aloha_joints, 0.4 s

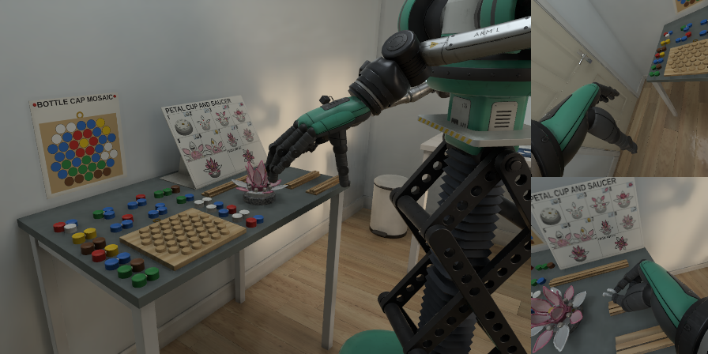R joints -48 40 15 122 -9 -39 124, 346 -414 119, 62 28 -73, 35 -93 -6, 0, tips 15 38 124, 16 54 126, 7 44 67, -10 41 60, -22 40 55. L joints 12 93 -27 136 37 -52 69, 415 292 276, 14 0 -99, -99 -4 -14, 96, tips 15 12 123, 21 -106 124, 4 -106 125, -13 -107 122, -28 -104 102. Torso joints 357. Base. Camera 509 880 476, -4 -95 -32, -100 4 1
[0.214, 1.621, -0.479, 2.381, 0.639, -0.903, 1.204, 1.00, 0.015, 0.012, 0.123, 0.021, -0.106, 0.124, 0.004, -0.106, 0.125, -0.013, -0.107, 0.122, -0.028, -0.104, 0.102, -0.836, 0.690, 0.261, 2.137, -0.151, -0.682, 2.159, 0.00, 0.015, 0.038, 0.124, 0.016, 0.054, 0.126, 0.007, 0.044, 0.067, -0.010, 0.041, 0.060, -0.022, 0.040, 0.055, 0.357, 0.000, 0.000, 0.000]

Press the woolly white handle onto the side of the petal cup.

[0.214, 1.621, -0.480, 2.380, 0.637, -0.902, 1.205, 1.00, 0.015, 0.012, 0.123, 0.021, -0.106, 0.124, 0.004, -0.106, 0.125, -0.013, -0.107, 0.122, -0.028, -0.104, 0.102, -0.788, 1.120, 0.148, 1.895, 0.137, -0.184, 2.070, 0.00, 0.016, 0.043, 0.123, 0.017, 0.048, 0.124, 0.007, 0.044, 0.067, -0.010, 0.041, 0.060, -0.021, 0.040, 0.055, 0.358, 0.000, 0.000, 0.000]
